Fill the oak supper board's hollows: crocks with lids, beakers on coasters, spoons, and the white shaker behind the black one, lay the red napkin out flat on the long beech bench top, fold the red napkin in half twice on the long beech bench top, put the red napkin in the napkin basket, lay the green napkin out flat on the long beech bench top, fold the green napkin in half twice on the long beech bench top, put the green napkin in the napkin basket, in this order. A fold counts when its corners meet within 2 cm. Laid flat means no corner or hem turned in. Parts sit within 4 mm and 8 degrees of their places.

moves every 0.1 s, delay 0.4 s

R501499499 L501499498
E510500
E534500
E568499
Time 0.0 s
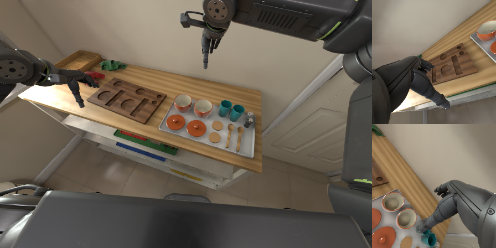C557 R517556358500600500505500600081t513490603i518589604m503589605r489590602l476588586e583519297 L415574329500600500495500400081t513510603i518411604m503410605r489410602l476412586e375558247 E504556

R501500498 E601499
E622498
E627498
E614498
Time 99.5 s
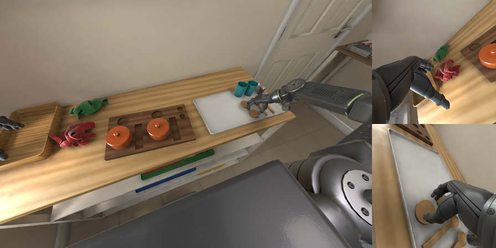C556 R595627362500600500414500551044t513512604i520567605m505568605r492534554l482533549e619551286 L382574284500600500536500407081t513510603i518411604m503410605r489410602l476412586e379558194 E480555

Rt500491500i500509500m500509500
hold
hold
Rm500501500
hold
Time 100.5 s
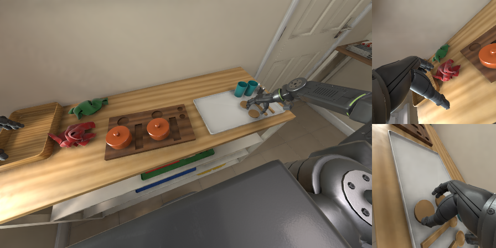C556 R595627362500600500414500551063t513502604i520577605m505577605r492534555l482533550e620551286 L382574285500600500536500407081t513510603i518411604m503410605r489410602l476412586e379558194 E480555

hold
hold
hold
hold
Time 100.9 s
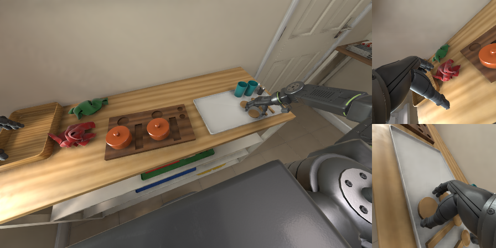C556 R595631362500600500414500551069t513499604i520580605m505580605r492534555l482533550e619552288 L382574284500600500536500407081t513510603i518411604m503410605r489410602l476412586e379558194 E480555

hold
R500500499501500501500
R501501499
R501502499
R501502499501500501500
hold
R500501499
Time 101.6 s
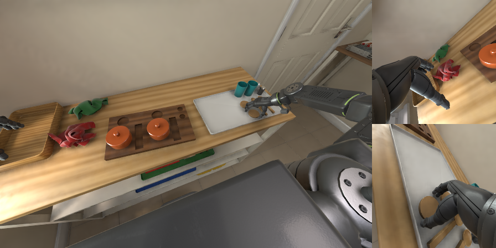C556 R595632362500600500414500551069t513499604i520580605m505580605r492534555l482533550e618552288 L382574284500600500536500407081t513510603i518411604m503410605r489410602l476412586e379558194 E480555

hold
hold
hold
Rt500506500i500495500m500495500
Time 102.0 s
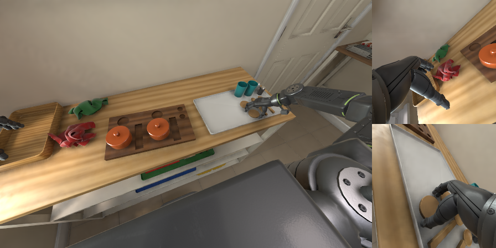C556 R596633362499600501414498551069t513498604i520580605m505580605r492534555l482533550e618552289 L382574285500600500536500407081t513510603i518411604m503410605r489410602l476412586e379558194 E480555

Rt500507500
Ri500495500m500495500
R500500499t500508500i500495500m500495500
Ri500495500m500495500
Rt500504501i500499500m500499500
Rt500509501i500497500m500497500r500500499l500500499
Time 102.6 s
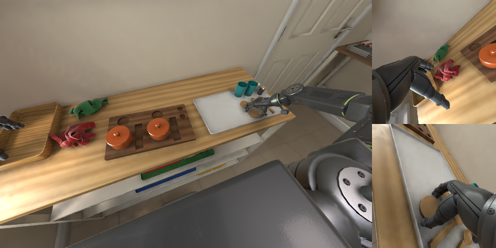C556 R596633362499600501414498551062t513501604i520575605m505576605r492534555l482533550e618552289 L382574285500600500536500407081t513510603i518411604m503410605r489410602l476412586e379558194 E480555

Rr500500497l500500498
hold
Rl501500498
Rr500500498l501500498
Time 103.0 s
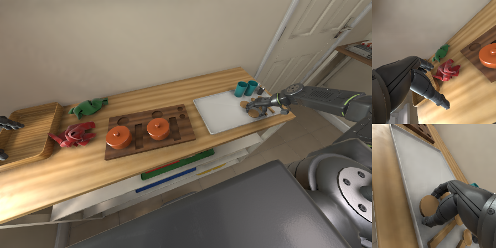C556 R596632362499600501414499551056t513504604i520572605m505573605r492534555l482533550e618552289 L382574285500600500536500407081t513510603i518411604m503410605r489410602l476412586e379558194 E480555

Rr500500498
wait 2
R500500499
R500498499t501508500r500501499l500501499
R500497499
R500495498
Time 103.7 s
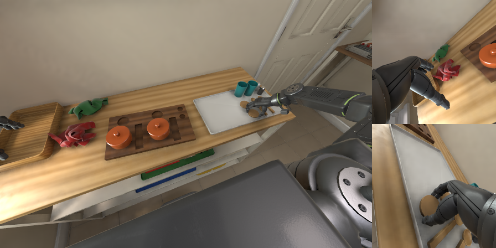C556 R596632362499600501414499551054t512505605i520571605m505572605r492534551l483533546e618552289 L382574285500600500536500407081t513510603i518411604m503410605r489410602l476412586e379558194 E480555

R500494498
R500493498
R500493499
R500493499
hold
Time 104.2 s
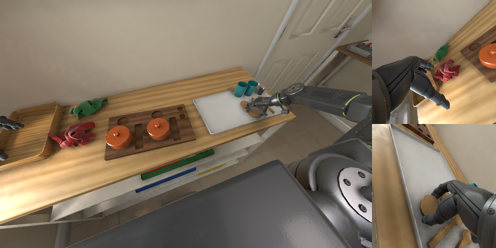C556 R596631362499600501414498551054t513506605i520571605m505573605r492535550l483534545e619552287 L382574284500600500536500407081t513510603i518411604m503410605r489410602l476412586e379558194 E480555

hold
hold
hold
R498494499
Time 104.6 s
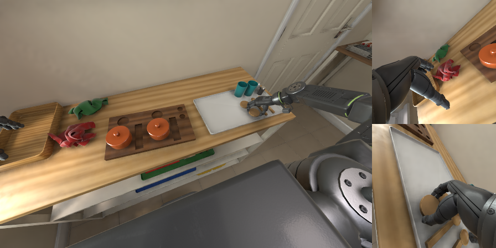C556 R596630362499600501414498551054t513506605i520571605m505573605r492535550l483534545e619552287 L382574285500600500536500407081t513510603i518411604m503410605r489410602l476412586e379558194 E480555

R496489499
R490481500
R482476500500501500500t499506500r500501499
R468478503499502500500
R454482506499503500500
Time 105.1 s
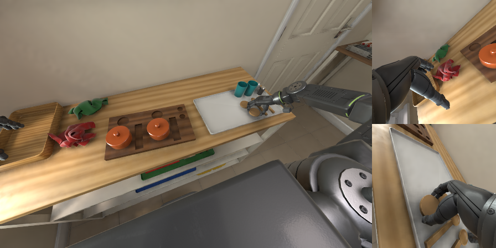C556 R595628362499600501414498551054t513506605i520571605m505573605r492535550l483534545e620552286 L382574284500600500536500407081t513510603i518411604m503410605r489410602l476412586e379558194 E480555

R444488509500504500500
R438491510500504500500
R436493510500504500500
R434493510500504500500
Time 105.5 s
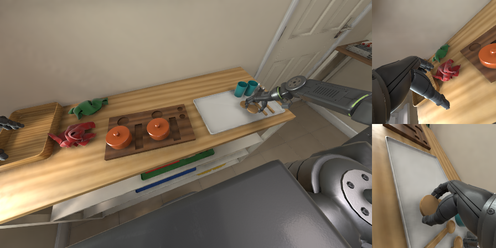C556 R587622363499600501415499552054t512506605i520571605m505573605r492535550l483534545e620551285 L382574285500600500536500407081t513510603i518411604m503410605r489410602l476412586e379558194 E480555

R434493510500504500500
R434492511500505501500
R434493511500505501500
R435494510500505501500
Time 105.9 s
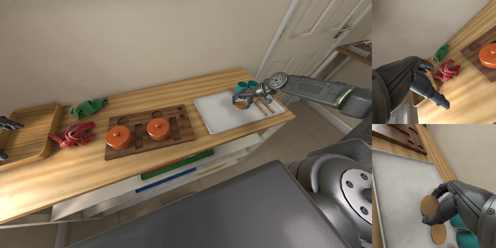C556 R568620366500600500417500556054t512506605i520571605m505573605r492535550l483534545e617550291 L382574284500600500536500407081t513510603i518411604m503410605r489410602l476412586e379558194 E480555

R435495509500504500500t501506500i499497500
R435495507500504500500e466490536
R435496505501504500500e463490536
R435496503501504500500e460489534
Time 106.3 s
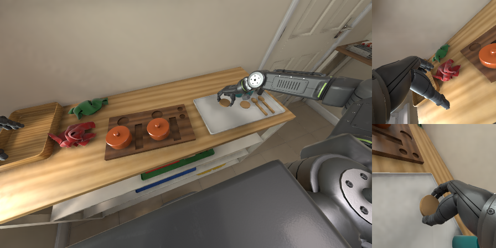C556 R547618369500600500420500560054t512506605i520571605m505573605r492535550l483534545e610548302 L382574284500600500536500407081t513510603i518411604m503410605r489410602l476412586e379558194 E480555

R435497499
R434497497
R435497494501501501500
R435498491
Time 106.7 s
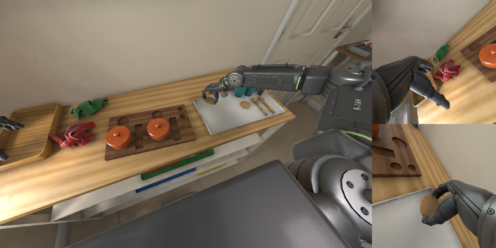C556 R527617371500600499423501564054t513506605i519571605m505573605r492535550l483534545e599546313 L382574284500600500536500407081t513510603i518411604m503410605r489410602l476412586e379558193 E480555

R435500489
R434501488e449501522
R435503487
R435502485
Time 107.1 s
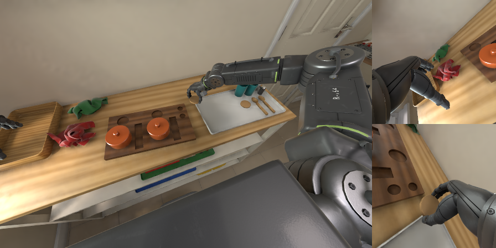C556 R507615370500600500424500565054t513506605i519571605m505573605r492535550l483534545e585543321 L383573284500600500536500407081t513510603i518411604m503410605r489410602l476412586e379557193 E480555

R435502484
R436501484
R436501485e442506508
R436502484501500501500e443506504
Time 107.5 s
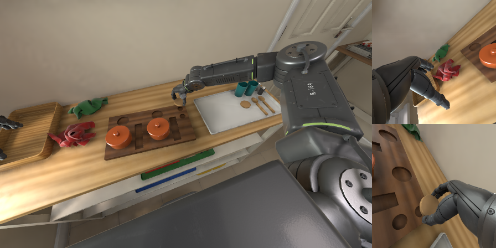C556 R486617366500600500424500565054t513506605i519571605m505573605r492535550l483534545e570544327 L383573284500600500536500407081t513510603i518411604m503410605r489410602l476412586e379558193 E480555

R437502483e441506501
R437502482
R437502481
R437504480501500500500
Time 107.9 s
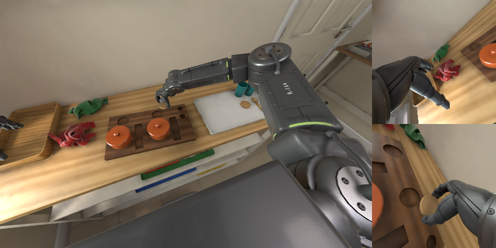C556 R466618361500600500424500565054t513506605i519571605m505573605r492535550l483534545e553547330 L383574284500600500536500407081t513510603i518411604m503410605r489410602l476412586e379558193 E480555

R438506478
R439508477e439515481
R441507475
R444507474501500501500e446521474
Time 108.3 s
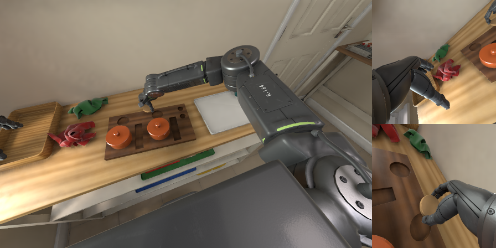C556 R446618355500600500424500565054t513506605i519571605m505573605r492535550l483534545e535549328 L383573284500600500536500407081t513510603i518411604m503410605r489410602l476412586e379558193 E480555

R452509476e455527474
R463513480e464530475
R477516488e476527481
R490516494e486522487
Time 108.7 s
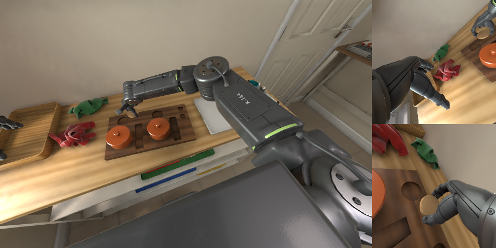C556 R427621347501600500424500565054t513506605i519571605m505573605r492535550l483534545e517554321 L383574284500600500536500407081t513510603i518411604m503410605r489410602l476412586e380558194 E480555

R498512498e494515493
R501506500
hold
Rt499506500i500497500
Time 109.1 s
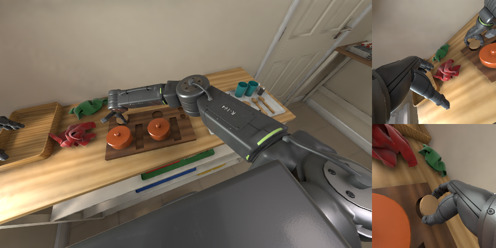C556 R417626342500600501424500565054t513506605i519571605m505573605r492535550l483534545e508562315 L383574284500600500536500407081t513510603i518411604m503410605r489410602l476412586e380558194 E480555

hold
hold
hold
hold
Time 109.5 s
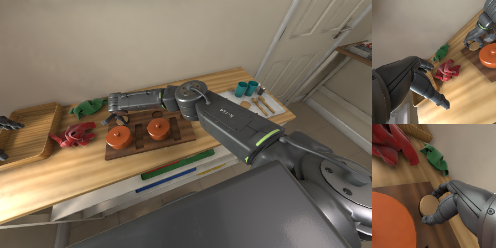C556 R417628342500600501424499565054t513506605i520571605m505573605r492535550l483534545e508564314 L383574284500600500536500407081t513510603i518411604m503410605r489410602l476412586e380558194 E480555

R503499500
hold
hold
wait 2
R502500499
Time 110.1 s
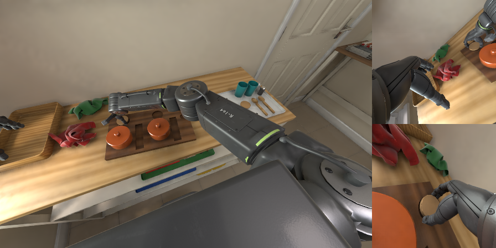C556 R417628343500600501424499565054t512506605i520571605m505573605r492535550l483534545e508564314 L383574284500600500536500407081t513510603i518411604m503410605r489410602l476412586e380558194 E480555

R502501499e500506498
R503503499t501506500e500509498
R503503499e500510497
Re499507498
R502501500
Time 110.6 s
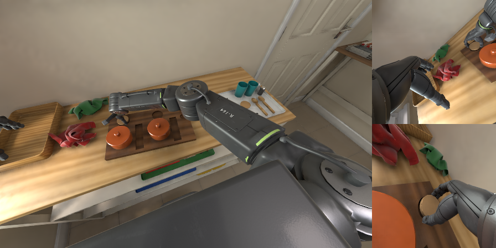C556 R418628343500600501424499565054t512506605i520571605m505573605r492535550l483534545e508565314 L383574284500600500536500407081t513510603i518411604m503410605r489410602l476412586e380558194 E480555

hold
hold
hold
R501500498
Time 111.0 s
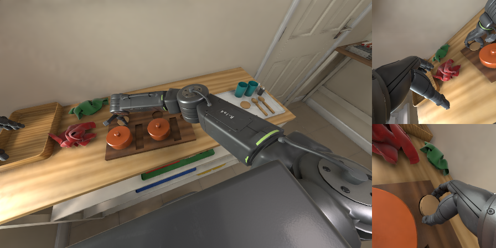C556 R418629343500600501424499565054t512506605i520571605m505573605r492535550l483534545e509567314 L383574284500600500536500407081t513510603i518411604m503410605r489410602l476412586e380558194 E480555

R500500498e497505497
hold
hold
hold
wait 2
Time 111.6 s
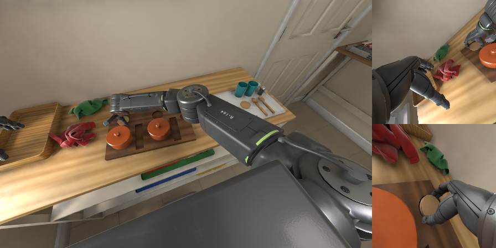C556 R418629343500600501424499565054t512506605i520571605m505573605r492535550l483534545e508568314 L383574284500600500536500407081t513510603i518411604m503410605r489410602l476412586e380558194 E480555

Rt501503500i500498500m500498500
Rt500501500i500501500m500500501
Rt500499500m500501500
Rt500498500i500502500m500502500
Rt500498500i500503500m500503500
Rt500497500i500503500m500504500
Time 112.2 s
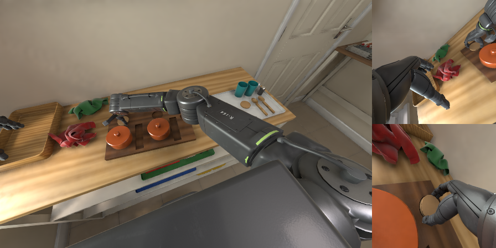C556 R417629343500600501424499565054t512505605i520572605m505573605r492535550l483534545e508568314 L383574284500600500536500407081t513510603i518411604m503410605r489410602l476412586e380558194 E480555

Rt500496500m500504500
Rm500504500
R502500500t500497500i500501500m500503500
hold
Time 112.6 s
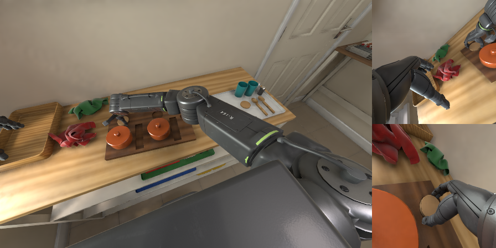C556 R417629343500600501424499565059t512504605i520575605m505575605r492535550l483534545e508568314 L383574284500600500536500407081t513510603i518411604m503410605r489410602l476412586e380558194 E480555

Rt500497500i500503500m500504500r500500502l500500501
Rt501497500i500503500l500499503
Rr500500503e499505498
R501499499t501500500l500500503
Rt500501500i500499500m500499500r500498504
Rt500507501i500497500m500496500r500499501
Rr500500498l500500498
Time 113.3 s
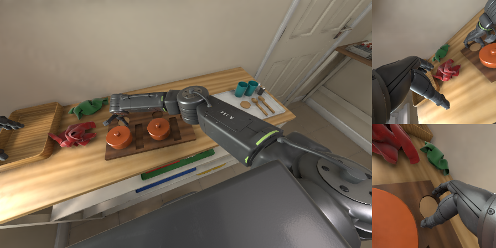C556 R417629343500600501424499565069t512497605i520578605m505580605r492535551l482533547e509568314 L383574284500600500536500407081t513510603i518411604m503410605r489410602l476412586e380558194 E480555

Rm500496500
Rt500499499i500503500m500501500r500500502l500500501
R502497500t500497499m500503500r500499503l500500501
R502492499t500496499l500500501
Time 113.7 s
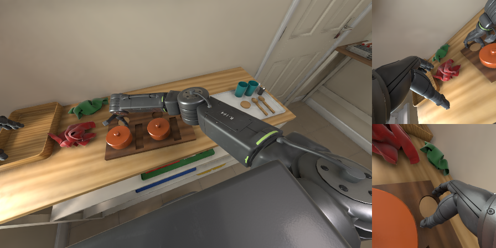C556 R417629343500600501424499565065t512500605i520577605m505578605r492534554l482533549e509569314 L383574284500600500536500407081t513510603i518411604m503410605r489410602l476412586e380558194 E480555

R504484500i500502500m500502500l500500501
R508476502
R518474506
R533478512
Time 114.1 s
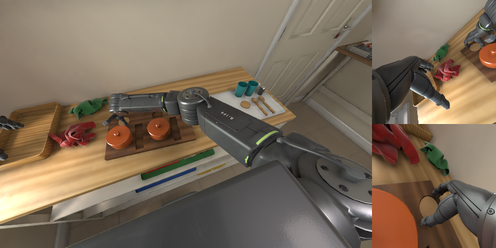C556 R417628343500600501424499565066t512500604i520579605m505579605r492534555l482533549e509569314 L383574284500600500536500407081t513510603i518411604m503410605r489410602l476412586e380558194 E480555

R545484517
R555487522e551492523
R559489523e555492521
R562490522e557492518
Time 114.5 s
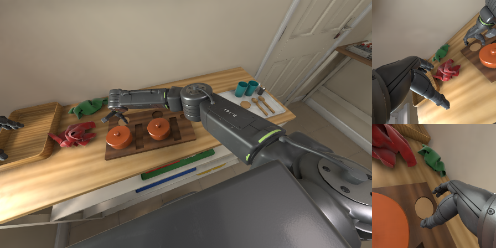C556 R420622344500600501424499565070t512498604i520580605m505580605r492534555l482533550e514566318 L383574284500600500536500407081t513510603i518411604m503410605r489410602l476412586e380558194 E480555

R563492519e558494514
R564493517e558494510
R564495515500501500500e558495506
R564497513e557495502
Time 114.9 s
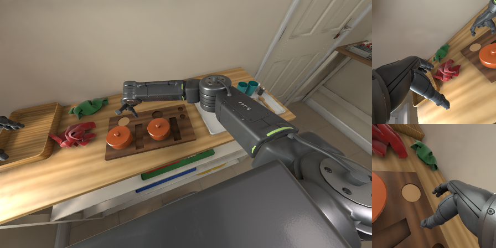C556 R436618351499600502424498565070t512498604i520580605m505580605r492534555l482533550e531564325 L383574284500600500536500407081t513510603i518411604m503410605r489410602l476412586e380559193 E480555

R564499511499502499500
R565500509499502499500
R565502507
R566503505500502500500
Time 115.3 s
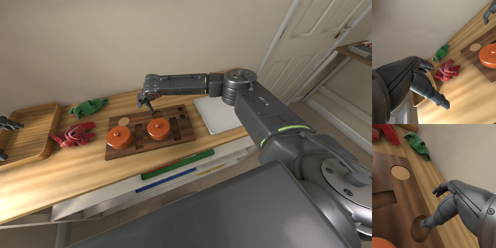C556 R455616357499600502424498565070t512498604i520580605m505580605r492534555l482533550e550562328 L383574284500600500536500407081t513510603i518411604m503410605r489410602l476412586e379559193 E480555

R566503504
R567502503500502500500e555494482
R567502503499502500500e552492480
R567501503e550491477
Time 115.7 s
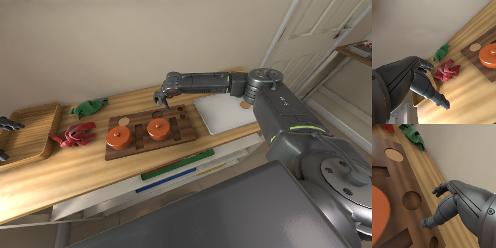C556 R474617360500600502425499567070t512498604i520580605m505580605r492534555l482533550e567562327 L383574284500600500536500407081t513510603i518411604m503410605r489410602l476412586e379559193 E480555

R566500504499502500500e547491475
R566500505
R565500506500502500500
R565500506
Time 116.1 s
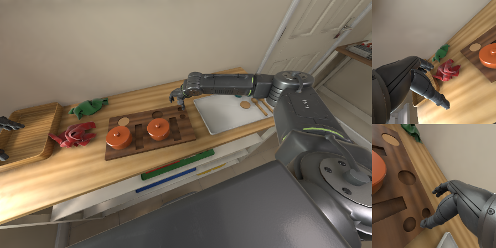C556 R494617362499600502427498568070t512498604i520580605m505580605r492534555l482533550e585559321 L383574284500600500536500407081t513510603i518411604m503410605r489410602l476412586e379559194 E480555

R564501506500502500500
R564501506
R563501506500502500500
R563500505500502500500
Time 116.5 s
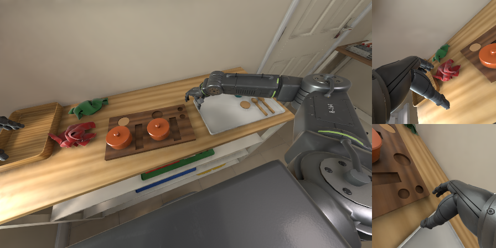C556 R514617364499600502428498569070t512498604i520580605m505580605r492534555l482533550e599557312 L382574284500600500536500407081t513510603i518411604m503410605r489410602l476412586e379559194 E480555

R563501505500502500500
R564501505500502500500
R564503506500502500500
R564505508
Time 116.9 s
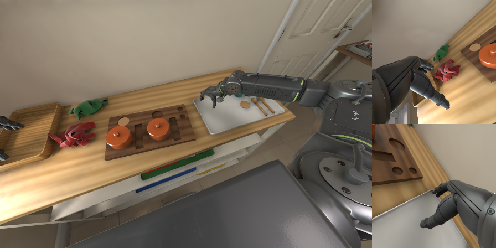C556 R534618367499600502429498571070t512498604i520580605m505580605r492534555l482533550e608555303 L382574284500600500536500407081t513510603i518411604m503410605r489410602l476412586e379558194 E480555

R563507510
R561509512
R560511514
R559512514
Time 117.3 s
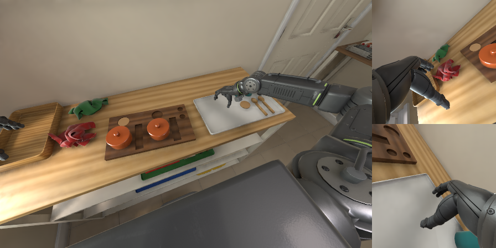C556 R554619369498600502431498572070t512498604i520580605m505580605r492534555l482533550e615553295 L382574284500600500536500407081t513510603i518411604m503410605r489410602l476412586e379558194 E480555

R554513513
R546514512
R534514510
R523513509
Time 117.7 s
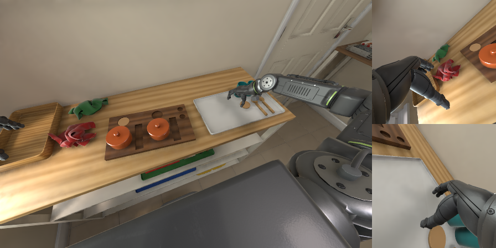C556 R573622374498600501431498572070t512498604i520580605m505580605r492534555l482533550e616553293 L382574284500600500536500407081t513510603i518411604m503410605r489410602l476412586e379558194 E480555

R513511507
hold
hold
hold
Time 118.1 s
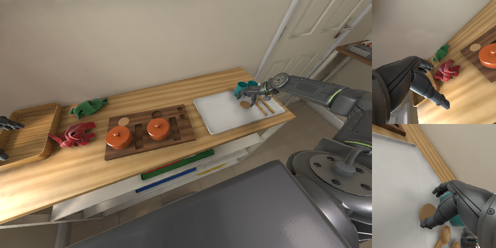C556 R586626378498600501431498572070t512498604i520580605m505580605r492534555l482533550e614555295 L382574284500600500536500407081t513510603i518411604m503410605r489410602l476412586e379558194 E480555

hold
hold
hold
hold
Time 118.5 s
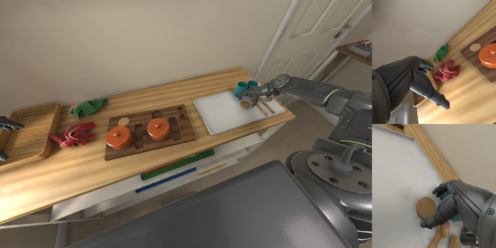C556 R589629379498600502431498572070t512498604i520580605m505580605r492534555l482533550e614556296 L382574284500600500536500407081t513510603i518411604m503410605r489410602l476412586e379558194 E480555

R499500499
hold
hold
R499499498
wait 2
R500499499
R500500499
R500502499
R500505499
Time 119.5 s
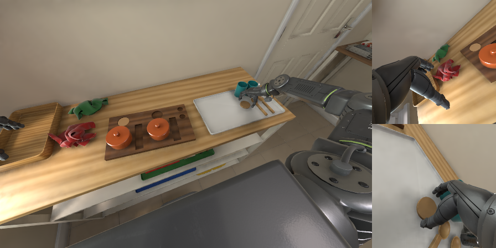C556 R588629379499600502431498572070t512498604i520580605m505580605r492534555l482533550e614556296 L382574284500600500536500407081t513510603i518411604m503410605r489410602l476412586e379558194 E480555

R500507499
R500508499
R500506499
R501505499
hold
